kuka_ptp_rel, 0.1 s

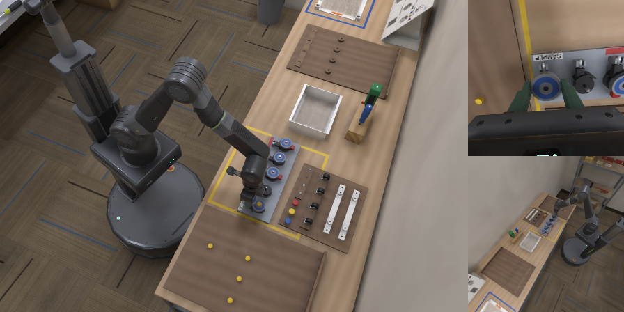R joints -21 44 88 0 48 5, 549 112 879, 0 -1 -100, -27 96 -1, 49. Torso joints 455. Base. Camera 865 -378 2189, -32 39 -86, 77 64 0

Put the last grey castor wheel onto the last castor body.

PTP_REL {A1 -2.26, A2 0.89, A3 -1.74, A4 0.00, A5 0.85, A6 2.26}
GRIP(35.9)
